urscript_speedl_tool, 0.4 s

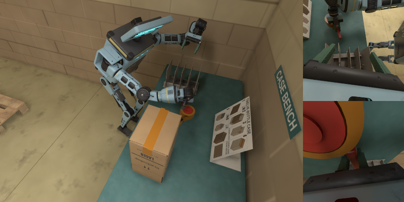R 290 993 951, 5 90 43, -99 0 12, 22. L 315 685 1224, -38 74 -55, -82 -1 57, 100. Base. Camera 1070, 3 72 70, 100 -4 0

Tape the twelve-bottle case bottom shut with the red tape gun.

speedl(in_tool([0.044, -0.001, 0.095, 0.00, 0.00, 0.00]), a=5) # right
rq_move(255) # right
speedl(in_tool([0.000, 0.000, 0.000, 0.00, 0.00, 0.00]), a=5) # left
rq_move(23) # left
set_base([0.000, 0.000, 0.000])
